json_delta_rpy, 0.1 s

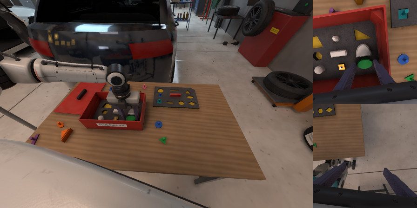R 336 -380 333, 0 0 -100, 0 -100 0, 128. L 406 248 49, 0 0 -100, 26 -97 0, 60. Base. Head 17 49. Camera 145 23 521, 62 19 -76, 30 -96 0

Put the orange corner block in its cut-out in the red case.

{"left": {"position": {"x": -6.3, "y": 10.9, "z": 15.6}, "rotation": {"roll": 0.0, "pitch": -0.1, "yaw": -0.2}}}
